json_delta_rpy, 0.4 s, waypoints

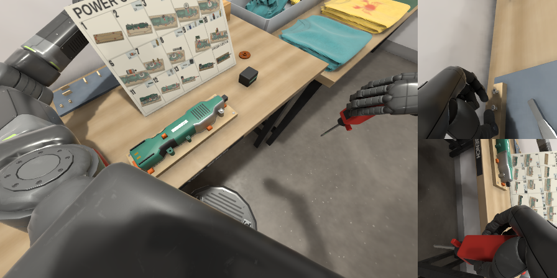R 470 -209 98, 42 17 -89, -37 93 0, 36, tips 13 19 124, 20 70 125, 5 71 125, -13 71 122, -26 67 109. L 550 613 33, 6 28 -96, -99 -10 -9, 5, tips 18 -33 106, 18 -62 108, 6 -43 74, -10 -40 66, -22 -39 59. Base. Head 26 57. Camera 120 31 405, 37 23 -90, 43 -90 -6

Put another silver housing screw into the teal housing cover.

{"right": {"position": {"x": -0.4, "y": -0.5, "z": 0.9}, "rotation": {"roll": 0.0, "pitch": -0.1, "yaw": 0.0}, "grip": 0.21, "thumb": {"thumb_x": 2.3, "thumb_y": 38.0, "thumb_z": -13.0}, "index": {"index_x": 0.0, "index_y": -21.3, "index_z": -7.5}, "middle": {"middle_x": 0.1, "middle_y": -8.9, "middle_z": -2.9}, "ring": {"ring_x": 0.3, "ring_y": -4.8, "ring_z": -1.0}, "little": {"little_x": 0.1, "little_y": -0.7, "little_z": 0.6}}, "left": {"position": {"x": 0.3, "y": -0.1, "z": -17.2}, "thumb": {"thumb_x": 0.0, "thumb_y": 0.2, "thumb_z": 0.0}, "index": {"index_x": 0.0, "index_y": -0.1, "index_z": 0.0}, "middle": {"middle_x": 0.0, "middle_y": 0.0, "middle_z": -0.3}, "ring": {"ring_x": 0.0, "ring_y": -0.1, "ring_z": -0.3}, "little": {"little_x": 0.2, "little_y": 0.0, "little_z": -0.4}}, "base": {"forward": -0.1, "left": 0.2, "turn_left": 0.0}}
